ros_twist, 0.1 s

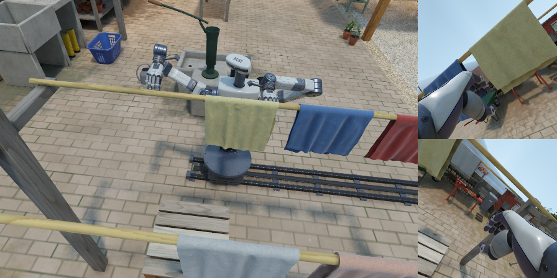R 421 -463 1247, 40 -1 -92, 92 0 40, 30, tips 16 26 123, 21 70 125, 4 73 125, -12 75 122, -28 77 109. L 528 126 1238, 71 0 -70, -70 -1 -71, 34, tips 15 -24 124, 21 -72 125, 4 -74 125, -12 -75 122, -28 -77 109. Base. Camera 1550 -95 2065, -69 -4 -72, -11 99 4

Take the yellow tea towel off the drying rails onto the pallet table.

right_twist: {linear: {x: 0.092, y: 0.044, z: -0.104}, angular: {x: 0.00, y: -0.38, z: 0.00}}
right_gripper: {position: 0.040}
right_thumb: {thumb_x: 0.000, thumb_y: 0.000, thumb_z: 0.000}
right_index: {index_x: 0.000, index_y: 0.000, index_z: 0.000}
right_middle: {middle_x: 0.000, middle_y: 0.000, middle_z: 0.000}
right_ring: {ring_x: 0.000, ring_y: 0.000, ring_z: 0.000}
right_little: {little_x: 0.000, little_y: 0.000, little_z: 0.000}
left_twist: {linear: {x: 0.084, y: 0.055, z: -0.101}, angular: {x: 0.01, y: -1.00, z: 0.01}}
left_gripper: {position: 0.040}
left_thumb: {thumb_x: 0.000, thumb_y: 0.000, thumb_z: 0.000}
left_index: {index_x: 0.000, index_y: 0.000, index_z: 0.000}
left_middle: {middle_x: 0.000, middle_y: 0.000, middle_z: 0.000}
left_ring: {ring_x: 0.000, ring_y: 0.000, ring_z: 0.000}
left_little: {little_x: 0.000, little_y: 0.000, little_z: 0.000}
cmd_vel: {linear: {x: 0.000, y: 0.000}, angular: {z: 0.00}}
